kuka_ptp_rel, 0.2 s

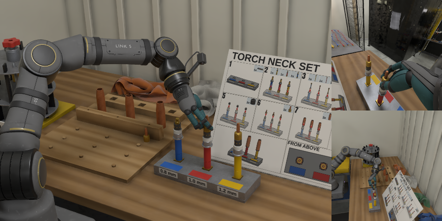R joints -30 47 -66 83 -6 77 142, 456 -243 150, 22 -50 -84, -92 -39 -1, 0, tips 13 35 104, 22 53 105, 4 34 90. Torso joints 470. Base. Camera -610 -789 792, 76 47 -45, 51 -86 -5

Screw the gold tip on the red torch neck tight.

PTP_REL {A1 6.44, A2 4.49, A3 1.25, A4 -9.74, A5 3.98, A6 9.92, A7 4.34}
SET_middle({middle_x 0.0, middle_y -4.8, middle_z -3.0})
